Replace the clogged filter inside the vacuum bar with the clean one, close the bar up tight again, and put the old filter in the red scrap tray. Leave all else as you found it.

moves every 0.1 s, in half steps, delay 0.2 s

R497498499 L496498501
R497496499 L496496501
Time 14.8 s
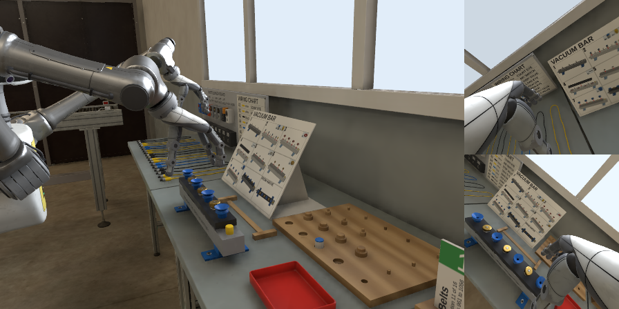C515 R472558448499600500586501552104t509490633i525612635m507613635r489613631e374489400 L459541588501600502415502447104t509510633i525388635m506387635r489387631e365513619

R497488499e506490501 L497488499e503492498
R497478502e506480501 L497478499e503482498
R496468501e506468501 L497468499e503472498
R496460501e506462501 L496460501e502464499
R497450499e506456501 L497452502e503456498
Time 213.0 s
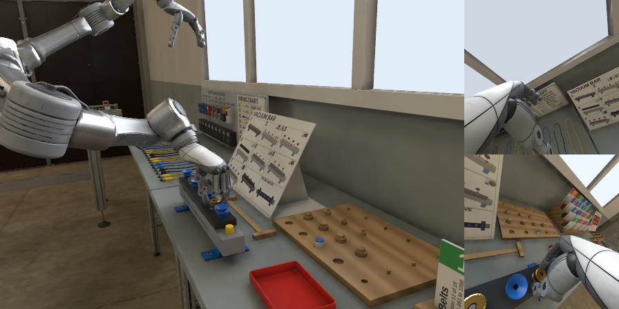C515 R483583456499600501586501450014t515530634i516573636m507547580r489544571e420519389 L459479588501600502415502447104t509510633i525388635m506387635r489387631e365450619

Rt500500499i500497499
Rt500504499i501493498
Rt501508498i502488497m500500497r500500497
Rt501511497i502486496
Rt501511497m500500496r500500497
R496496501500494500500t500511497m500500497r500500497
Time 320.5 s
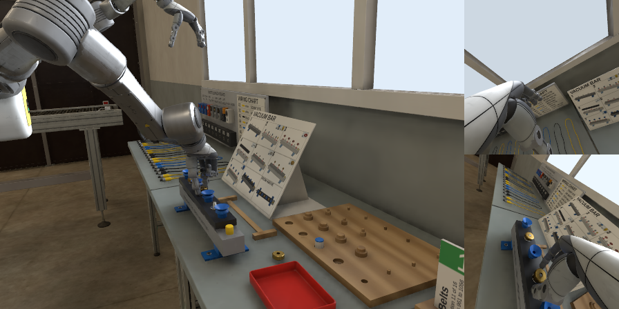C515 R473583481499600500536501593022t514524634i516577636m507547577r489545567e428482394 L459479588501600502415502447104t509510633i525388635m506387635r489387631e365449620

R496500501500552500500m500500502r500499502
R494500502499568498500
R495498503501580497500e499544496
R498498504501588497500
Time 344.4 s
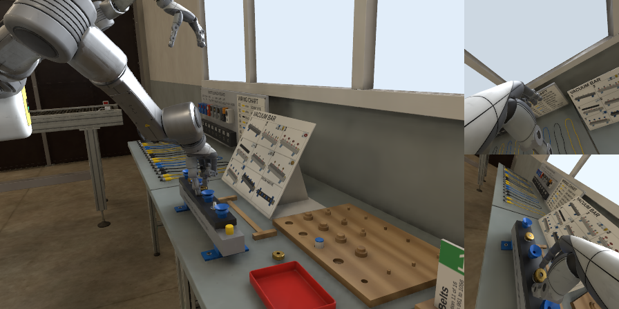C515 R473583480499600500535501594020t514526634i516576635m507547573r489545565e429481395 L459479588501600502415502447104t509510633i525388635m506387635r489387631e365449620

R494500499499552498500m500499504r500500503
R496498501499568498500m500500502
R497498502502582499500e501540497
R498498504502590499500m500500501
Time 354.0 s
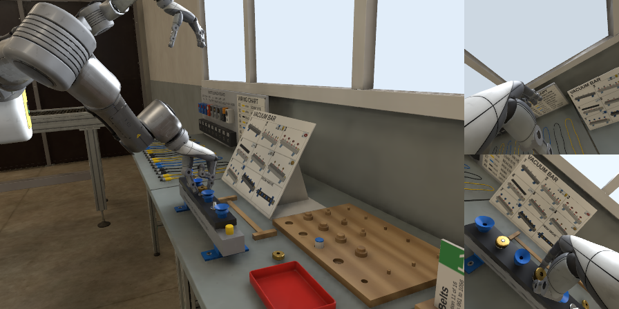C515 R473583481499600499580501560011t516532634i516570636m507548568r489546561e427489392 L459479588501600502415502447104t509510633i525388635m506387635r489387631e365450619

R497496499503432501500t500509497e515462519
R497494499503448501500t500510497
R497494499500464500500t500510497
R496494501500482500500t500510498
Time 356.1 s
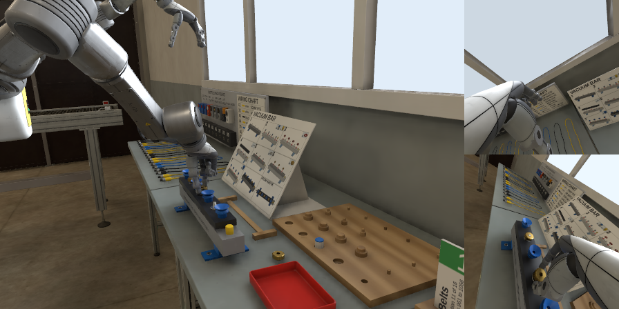C515 R473583480499600499535501594017t515528634i516574635m507549568r489546560e429479395 L459479588501600502415502447104t509510633i525388635m506387635r489387631e365449619

R497498502500502500500m500499508r500499506
R497496499500514500500i500499500m500500506r500499505
R497496499499530498500m500500502r500499503
R494498499499550498500m500500502r500499502
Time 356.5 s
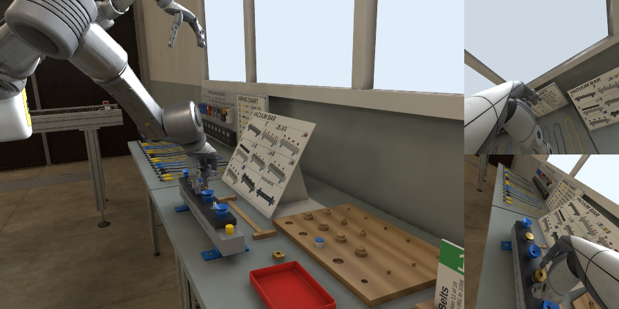C515 R473583480499600499536501593021t514525634i516578636m507547577r489544569e429480395 L459479588501600502415502447104t509510633i525388635m506387635r489387631e365449619

R494500502500566500500
R496498501502578499500
R498498501502588499500
R498498504501594497500
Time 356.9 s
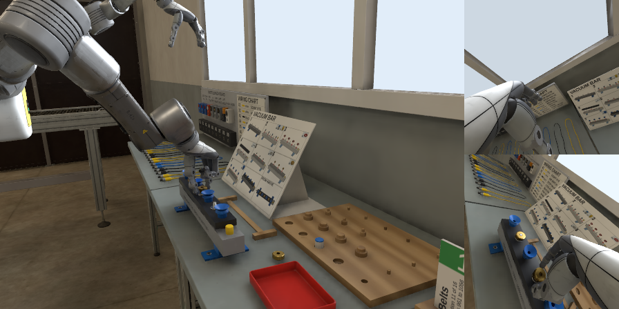C515 R473583480498600499568502573021t514525634i516577636m507547579r489543571e426486392 L459479588501600502415502447104t509510633i525388635m506387635r489387631e365449620

R497498502499596498500e535558529
R497498502499594498500
R497498502497590499500
R494500502497582499500
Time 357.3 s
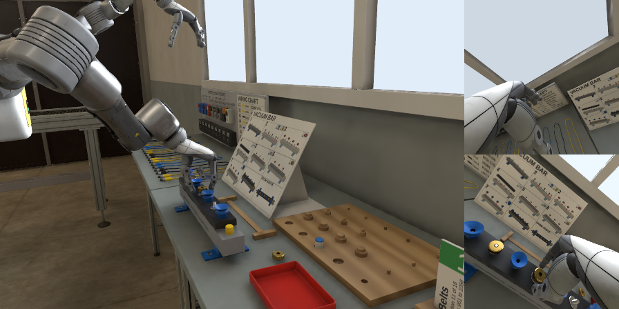C515 R473582480499600501599501516021t514525634i516577636m507547580r489543571e431497396 L459479588501600502415502447104t509510633i525388635m506387635r489387631e365449619

R494500502497570499500
R494502502496556501500e533540548
R494502502497540502500
R495500503497520502500
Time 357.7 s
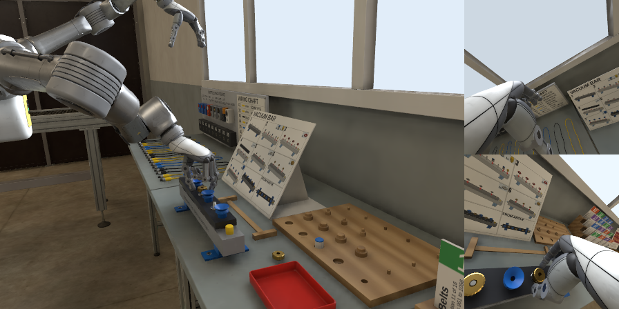C515 R473583481500600502592500462021t514525634i516577636m507547580r489543571e438508405 L459479588501600502415502447104t509510633i525388635m506387635r489387631e365449619

hold
hold
R497498499500500500500
Rt500503500i500496500
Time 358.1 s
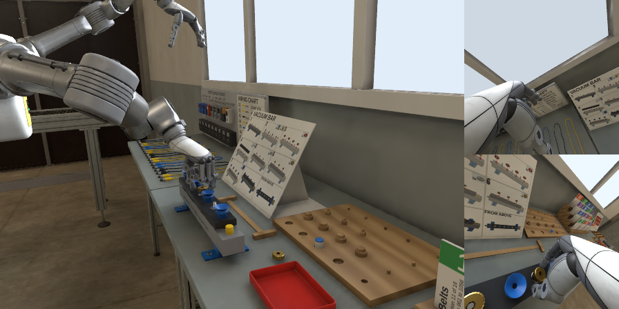C515 R473583481499600501587501450021t514525634i516577636m507547580r489543571e440509407 L459479588501600502415502447104t509510633i525388635m506387635r489387631e365449619

Rt501505500i500495500
Ri500495500
Rt501504500i500494500
Rt500503500i500494500
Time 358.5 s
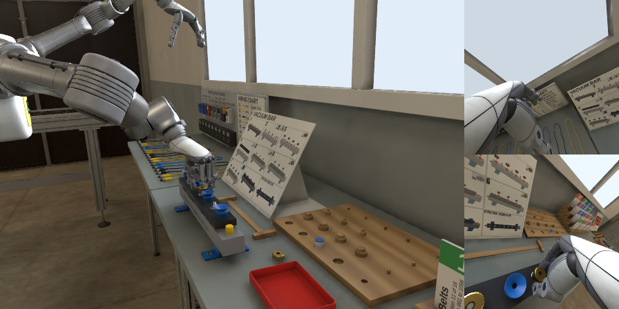C515 R473583481499600501586501450015t515529634i516573636m507547580r489543571e440509407 L459479588501600502415502447104t509510633i525388635m506387635r489387631e365449619

Rt501503500i500499499
Rt500501500i501496499
Rt500505499i501491498m500500499r500500499
Rt501509497i502487497m500500496r500500497
Rt501510497i502486496
R497498502500492500500t501510497m500500496r500500497
R497498502500478500500t501510498m500500497r500500497
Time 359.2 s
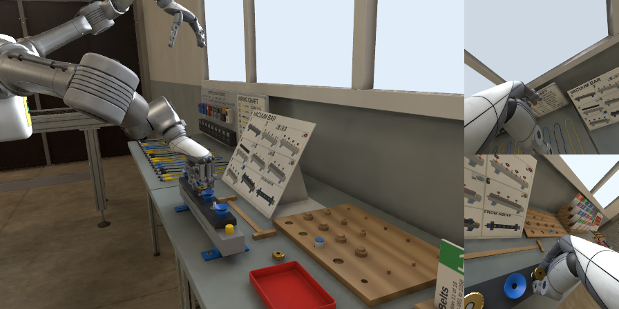C515 R473583481499600501586501450011t515532634i516571636m507547577r489543569e440509407 L459479588501600502415502447104t509510633i525388635m506387635r489387631e365449619

R497496502500460500500t501510498m500500497r500500497
R496496501500442500500t501510498m500500497r500501497
R496498501502428499500t501510498m500500497r500501497
R496498501502416499500t501510497m500500497r500501497
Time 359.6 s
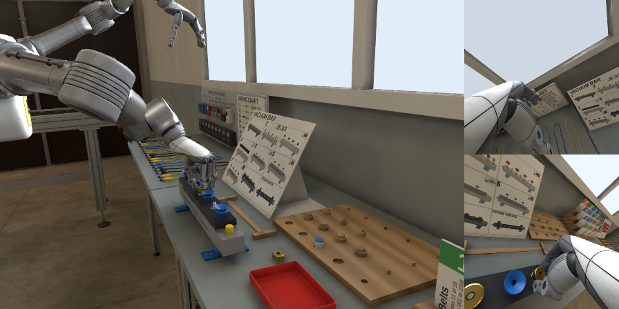C515 R473583481499600500595501468011t515532634i516570635m507547573r489543566e436505402 L459479588501600502415502447104t509510633i525388635m506387635r489387631e365449619

R496496501502408499500t501510497m500500497r500501497
R496496501503404501500t501510497m500501497
R496498501503404501500t501509498i502487497r500501498
R496498501503406501500t501510498m500501499r500502499
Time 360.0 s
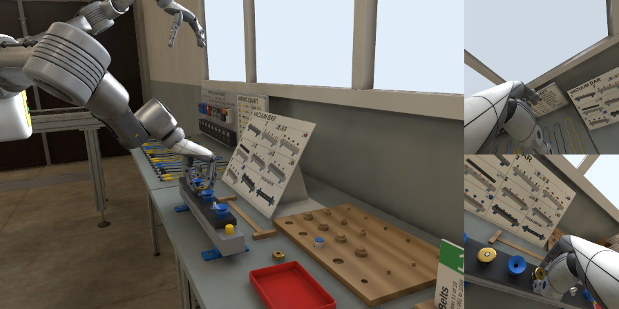C515 R473583481500600499596501527011t516532634i516570635m507547569r489545562e429493393 L459479588501600502415502447104t509510633i525388635m506387635r489387631e365449620

R496496501501414502500t501509498
R496498501501422502500t501510498
R497496499503436501500t500509497e516460520
R497494499503452501500t500510497
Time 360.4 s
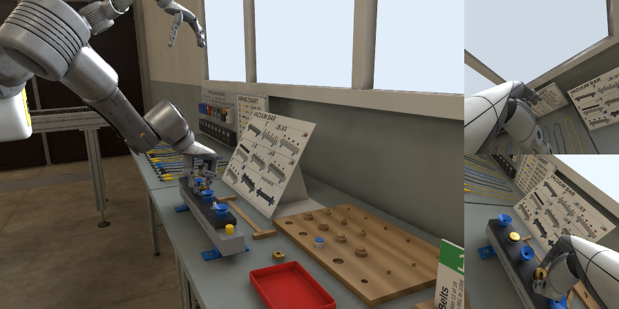C515 R473583480499600498561502579011t516532634i516571636m507548568r489547560e427485392 L459479588501600502415502447104t509510633i525388635m506387635r489387631e365449620

R497494499500470500500t501510497
Rt501510498
Rt501510498
R496496501500500500500t501510497
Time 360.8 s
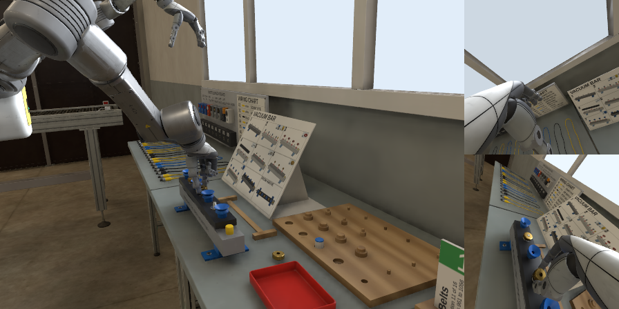C515 R473583480499600500535501594011t515531634i516570636m507548568r489547560e429479395 L459479588501600502415502447104t509510633i525388635m506387635r489387631e365449620

Rt501510497
Rt501510497
Rt501509498i502488497
Rt500505499i501494499
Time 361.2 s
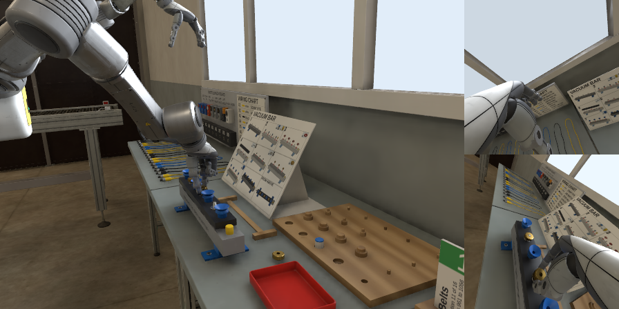C515 R473583480499600500535501594012t515531634i516571636m507548568r489547560e429479395 L459479588501600502415502447104t509510633i525388635m506387635r489387631e365449620

Rt500500499i499500500
Rt500499500i500501500
hold
Rt500499500i501501499
Rt500499500i500501500
Rt499495500i500506500m500500501r500499501
Rm500499506r500498505
Ri500503499m500498508r500497507
Rm499499508r500498507
